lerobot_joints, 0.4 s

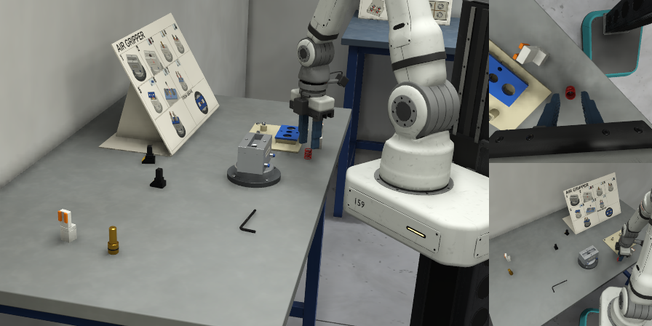R joints 89 17 140 -1 22 -88, 63 -331 45, -1 0 -100, 0 100 0, 34. Torso joints 506. Base. Camera 1235 954 681, -56 -74 -37, -81 59 4
{"j1.pos": 89.2, "j2.pos": 17.3, "j3.pos": 140.3, "j4.pos": -1.1, "j5.pos": 22.3, "j6.pos": -88.3, "grip.pos": 31, "t1.pos": 505.9, "forward.pos": 0.0, "left.pos": 0.0, "turn_left.pos": 0.0}

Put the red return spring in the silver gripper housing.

{"j1.pos": 89.3, "j2.pos": 19.9, "j3.pos": 140.6, "j4.pos": -1.2, "j5.pos": 19.4, "j6.pos": -88.1, "grip.pos": 31, "t1.pos": 506.0, "forward.pos": 0.0, "left.pos": 0.0, "turn_left.pos": 0.0}
